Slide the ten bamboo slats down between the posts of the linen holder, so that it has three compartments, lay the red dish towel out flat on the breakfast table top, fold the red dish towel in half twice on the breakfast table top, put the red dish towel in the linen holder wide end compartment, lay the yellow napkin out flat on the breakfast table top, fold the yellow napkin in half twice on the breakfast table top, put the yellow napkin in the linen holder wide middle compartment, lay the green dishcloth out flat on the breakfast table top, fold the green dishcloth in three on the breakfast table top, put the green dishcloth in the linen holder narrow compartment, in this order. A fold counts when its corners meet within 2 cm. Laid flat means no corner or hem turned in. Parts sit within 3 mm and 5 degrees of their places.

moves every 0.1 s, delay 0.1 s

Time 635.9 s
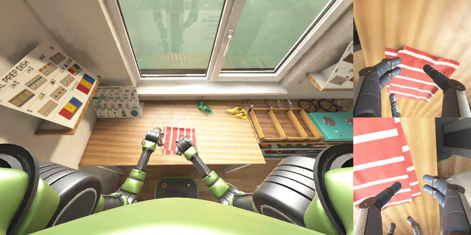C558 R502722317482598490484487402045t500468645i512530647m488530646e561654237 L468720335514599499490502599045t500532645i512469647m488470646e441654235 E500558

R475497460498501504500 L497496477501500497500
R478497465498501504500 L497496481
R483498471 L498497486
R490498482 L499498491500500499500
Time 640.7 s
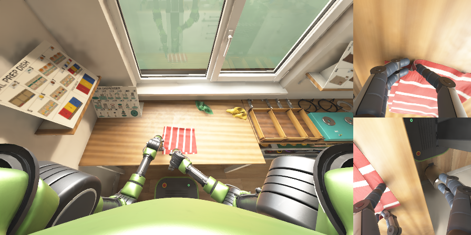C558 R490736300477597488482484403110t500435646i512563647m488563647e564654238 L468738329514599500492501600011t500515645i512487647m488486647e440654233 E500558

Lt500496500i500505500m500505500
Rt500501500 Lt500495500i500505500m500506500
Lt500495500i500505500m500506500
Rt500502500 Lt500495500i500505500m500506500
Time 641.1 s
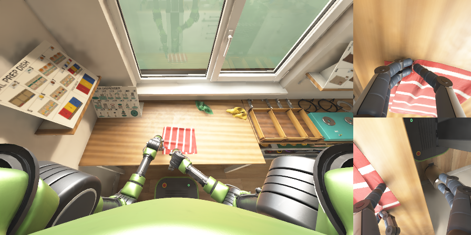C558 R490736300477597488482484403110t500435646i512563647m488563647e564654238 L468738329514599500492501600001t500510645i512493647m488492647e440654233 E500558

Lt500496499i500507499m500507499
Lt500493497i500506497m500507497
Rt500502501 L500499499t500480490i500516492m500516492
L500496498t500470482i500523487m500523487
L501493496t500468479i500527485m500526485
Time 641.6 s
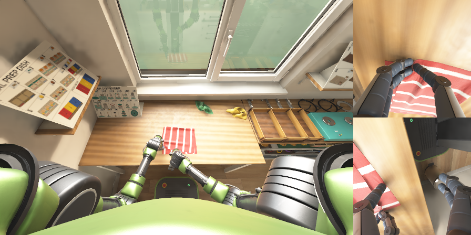C558 R490736300477597488482484403110t500435645i512563647m488563647e564654238 L468738329514599500492501600000t500510647i512493648m488494648e440654233 E500558

L502492493t500472484i500523488m500521488
L503494490t500478489i500518491m500516492
L504496488t500483492i500515493m500512494
L505499487
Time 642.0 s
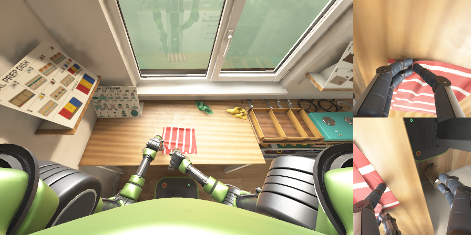C558 R490736300477597488482484403110t500436646i512563647m488563647e564654238 L469736328514599500492501600000t500509646i512493648m488495647e439653231 E500558

Rt500502501 L506500486i500515493
L507501486m500513494
L507500486
L506500489
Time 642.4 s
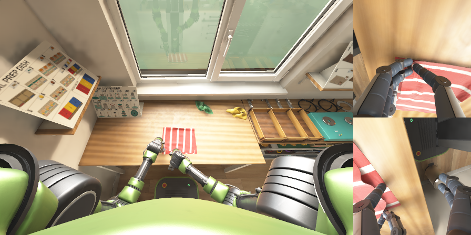C558 R490736300477597488482484403110t500436646i512563647m488563647e564654238 L470735323514599500492501600000t500510646i512492648m488495647e438653228 E500558

L506499491
hold
Rt500503500
hold
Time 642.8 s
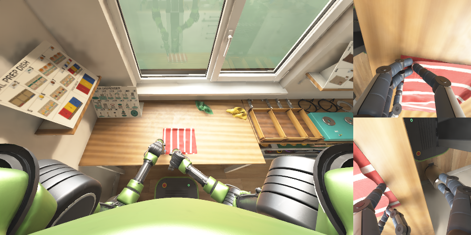C558 R490736300477597488482484403110t500436646i512563647m488563647e564654238 L472735321514599500492501600000t500510646i512492648m488495647e436652227 E500558

hold
hold
R500496498t500506500i500496500m500497500
R500490498t500513500i500488500m500489500
R501482500t500513500i500488500m500489500
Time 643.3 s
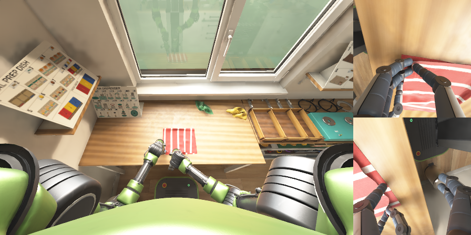C558 R490736300477597488482484403107t500438645i512562647m488562647e564654238 L473735320514599500492501600000t500510646i512492648m488495647e436652227 E500558

R503478503t500512500i500488500m500489500
R506481507501500499500t500513500i500488500m500489500
R508487512502500498500t500512500i500488500m500489500 L500500498
R511494522504500497500t500512500i500488500m500489500 L500500497
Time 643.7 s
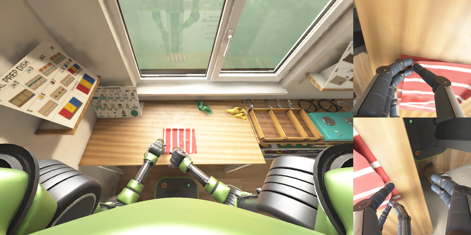C558 R491730301477597488482483403072t500456645i512545647m488546647e565653237 L473735320514599500492501600000t500510646i512492648m488495647e436652227 E500558

R513497533505501496500t500510500i500488500m500488500 L500501495
R515500543506501496500t500505500i500495500m500489500 L499501495
R517500550507501495500t500504500i500495500m500495500 L499501494
R516499550507500495500t500501500i500499500m500499500 L499500495
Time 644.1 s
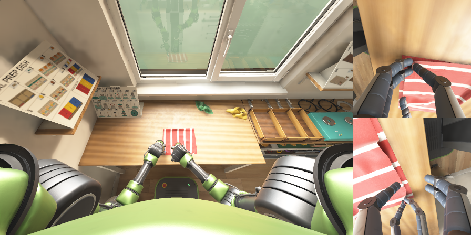C558 R495729312481598492481489402050t500467645i512534647m488533647e562654238 L472736319514599500492501600000t500510646i512492648m488495647e436652226 E500558

R515499545507500495500t500506499i500495499m500497499 L499500496
R511501533506500496500t500501500i500498500m500498500 L499500497
R508505523t500504499i500496499m500496499
R505511513t500498500i500500501m500499500
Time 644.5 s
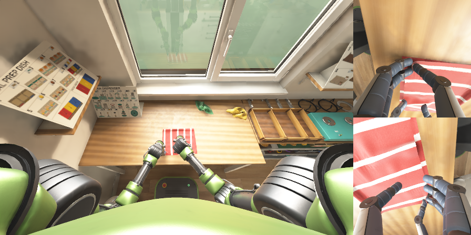C558 R500729325486599499481496402043t500470645i512530646m488531647e557654242 L472736318514599500492501600000t500510646i512492648m488495647e435652225 E500558

R503515509
R502517507
R503516506
R508511504
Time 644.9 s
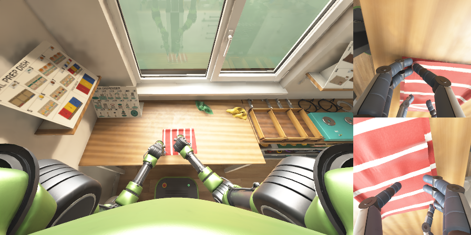C558 R501734329486599500481497402044t500469645i512531647m488530646e555654244 L472736318514599500492501600000t500510646i512492648m488495647e435652225 E500558

R515506502
R525503499
R532501497
R536501497
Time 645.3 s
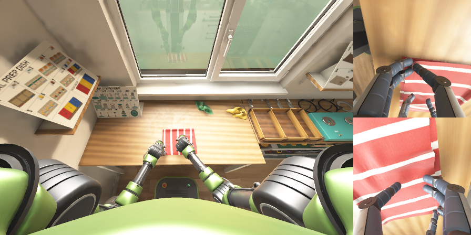C558 R506736330486599500481497402045t500469645i512531647m488530646e555654244 L472736318514599500492501600000t500509646i512492648m488495647e435652225 E500558

R537500498
R538499499
R539499499
R539500498i500500499 Lt500481491i500516492m500514493
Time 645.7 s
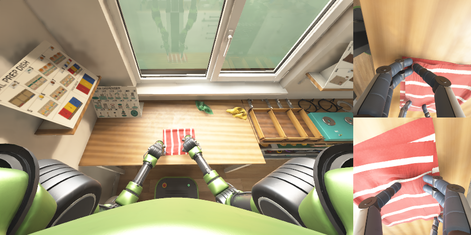C558 R517736329486599500481497402045t500469645i512531647m488530646e557654239 L472736318514599500492501600000t500509646i512492648m488495647e435652225 E500558

R539501498 Lt500483492i500515493m500513494
R538501498
R538501498t500500501
R537500498
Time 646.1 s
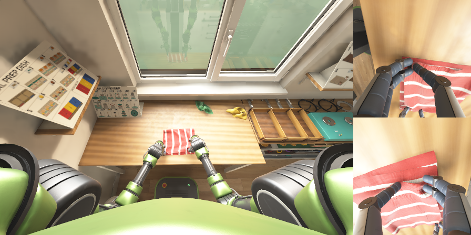C558 R529737329486599500481497402045t500469645i512531646m488530646e558654234 L472736318514599500492501600000t500510646i512492648m488495647e435652225 E500558

R535499498
R533498498 Lt500480490i500518492m500515493
R529496498t500497500 Lt500482490i500513493m500515492
R525487498 Lt500480488i500515492m500517491
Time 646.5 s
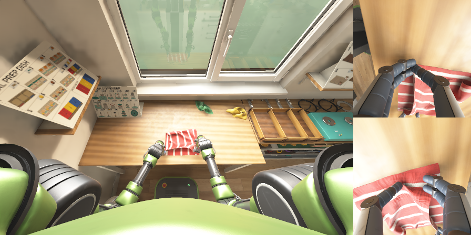C558 R540736329485599500481497402042t500472645i512531646m488530646e556653230 L472736318515599500492501600000t500505644i512499645m488498646e435652225 E500558

R522478498t500495500 Lt500478486i500516491m500519489
R516473499 Lt500476484i500518489m500521487
R511474499t500499500 Lt500481489i500514492m500517491
R506482500t500501500 Lt500487493i500509495m500512494
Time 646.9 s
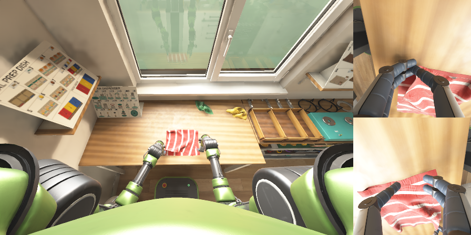C558 R547730328486599500481498402046t500467645i512531646m488530646e555653228 L472736318514599500492501600000t500503643i512500645m488498646e435652225 E500558

R503490500 Lt500490496i500507497m500509496
R501496500
hold
Lm500510495
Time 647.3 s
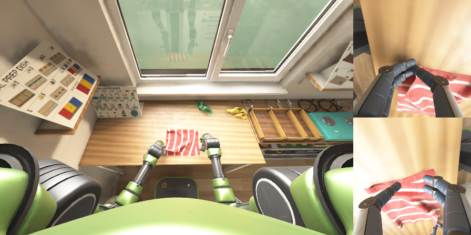C558 R548727328486599500481498402045t500468645i512531646m488530646e554653227 L472736318514599500492501600000t500503644i512499646m488498646e435652225 E500558

hold
R498497497t500491500i500509500m500509500 L499498500
R493493494t500483500i500517500m500518500 L498495501
R485488489 L497491501
R476484484 L495488501
R470482482i500504500 L494486501
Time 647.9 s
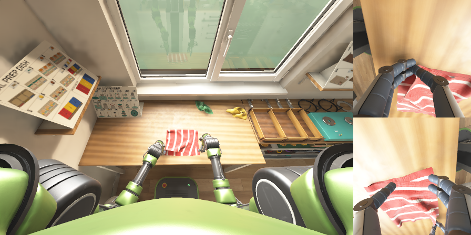C558 R546725327486599500481498402072t500454646i512544646m488544647e555652225 L471735318514599500492501600000t500503644i512499646m488498646e435652224 E500558

R466483483 L493485501
R464487486502500500500t500499500 L493485501
R463492489505500499500 L493486502
R461497490509500498500 L494488502
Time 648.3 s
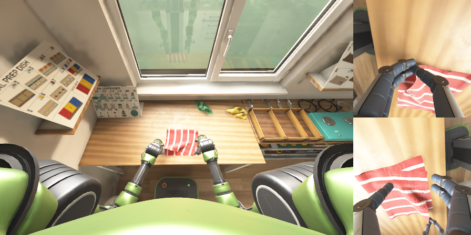C558 R536720322487599501481498402079t500451645i512548646m488548646e559651222 L469730319514599500492501600000t500503644i512499646m488498646e436651223 E500558

R460501490511500498500 L495489502
R460504491513500498500 L497492501
R460505493514500497500 L498494501
R462507494514500497500 L498497500
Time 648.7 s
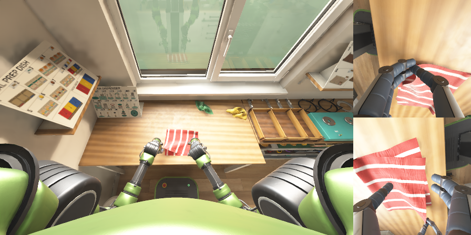C558 R524720320489599511481509402080t500451645i512548646m488548646e567650222 L468727320514599500492501600000t500503644i512499646m488498646e436651222 E500558

R465509496513500497500
R469511497510500499500
R474513498
R477516498503500500500
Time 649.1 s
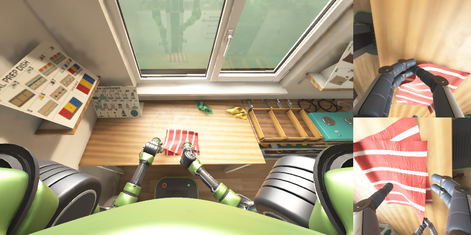C558 R513722319493597525481523405080t500451645i512548646m488548646e571651228 L467726320514599500492501600000t500503644i512499646m488498646e436651222 E500558

R480520498
R484521498
R488520499
R493515500
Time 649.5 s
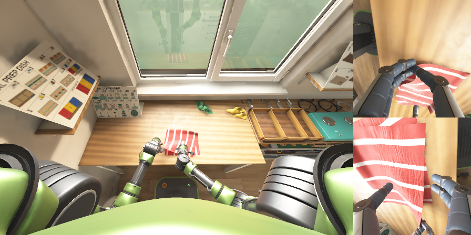C558 R506728318493596528481526405080t500451645i512548646m488548646e569652233 L467726320514599500492501600000t500503644i512499646m488498646e436651222 E500558

R496509500
hold
hold
hold
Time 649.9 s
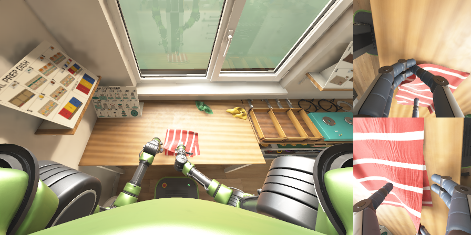C558 R504732318493596528481526405080t500451645i512548646m488548646e567653235 L467726320514599500492501600000t500503644i512499646m488498646e436651222 E500558

R496500500
R491501501
R484502502
R480503503
R479503504
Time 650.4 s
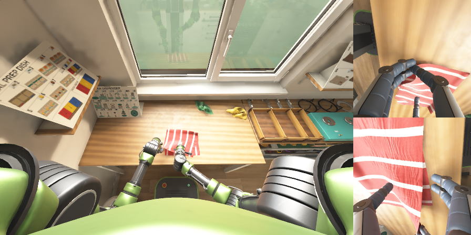C558 R502733319493596528481526405080t500451645i512548646m488548646e566653236 L467726320514599500492501600000t500503644i512499646m488498646e436651222 E500558

R481502503
R486502504
R491501506
R495500511
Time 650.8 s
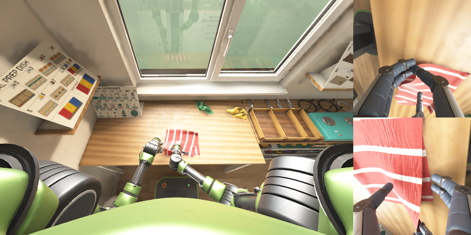C558 R496734320493596528481526405080t500451645i512548646m488548646e562654240 L467726320514599500492501600000t500503644i512499646m488498646e436651222 E500558

R498499517
R501499521
R502499524
R503499522
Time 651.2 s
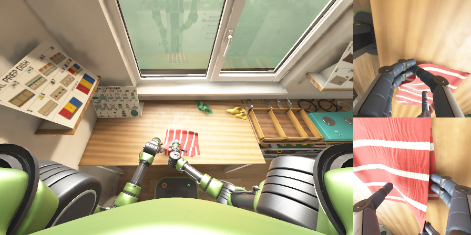C558 R495734325493596527481526405080t500451645i512548646m488548646e558654242 L467726320514599500492501600000t500503644i512499646m488498646e436651222 E500558

R504499518
R505499511
R506499505
R511499500
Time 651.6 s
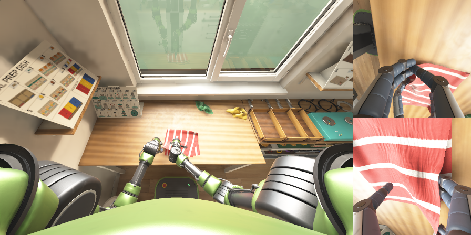C558 R496734331493596527481526405080t500451645i512548646m488548646e556654244 L467726320514599500492501600000t500503644i512499646m488498646e436651222 E500558

R515499497
R520499495
R523499495
R526499494
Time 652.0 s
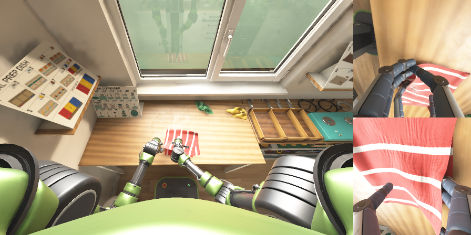C558 R500733331493596527481526405080t500451645i512548646m488548646e558654242 L467726320514599500492501600000t500503644i512499646m488498646e436651222 E500558

R526499493
R526499493
R524499494
R522499495
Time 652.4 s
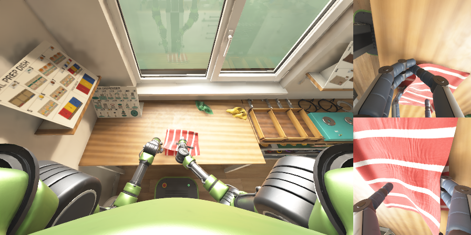C558 R508733329493596527481526405080t500451645i512548646m488548646e562654237 L467726320514599500492501600000t500503644i512499646m488498646e436651222 E500558

R520498495
R519498495
R518497496
R518498496
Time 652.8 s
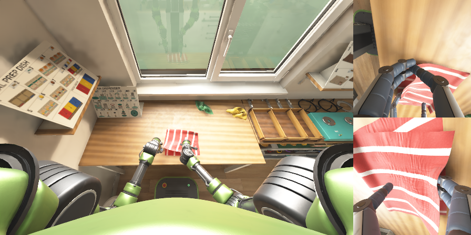C558 R514733328493596527481526405080t500451645i512548646m488548646e564653232 L467726320514599500492501600000t500503644i512499646m488498646e436651222 E500558

R517497496
R517498495
R516498495
R514498496
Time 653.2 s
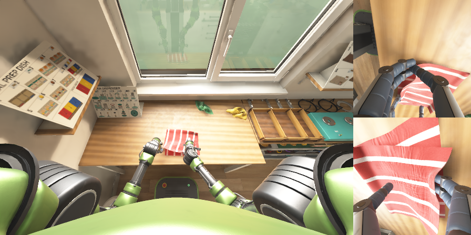C558 R520732327493596527481526405080t500451645i512548646m488548646e566652228 L467726320514599500492501600000t500503644i512499646m488498646e436651222 E500558

R511498498
hold
hold
hold
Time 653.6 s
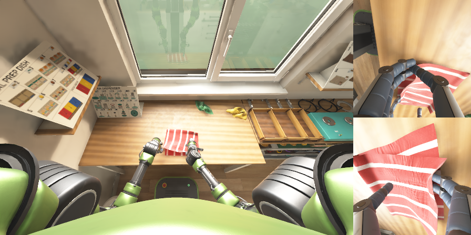C558 R524732326493596527481526405080t500451645i512548646m488548646e566651225 L467726320514599500492501600000t500503644i512499646m488498646e436651222 E500558

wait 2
R501500500499500500500
R503501500498500500500
R506502501496500500500
R508503501495500500500
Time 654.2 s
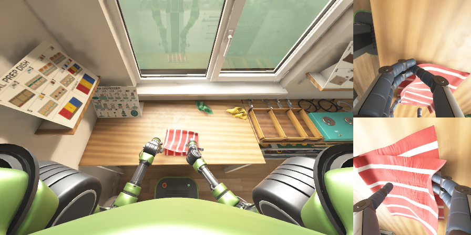C558 R524732326493596526481525405080t500451645i512548646m488548646e566651225 L467726320514599500492501600000t500503644i512499646m488498646e436651222 E500558

R509504501494500500500
R510504501494500500500
R509503501495500500500
R507502501496500500500
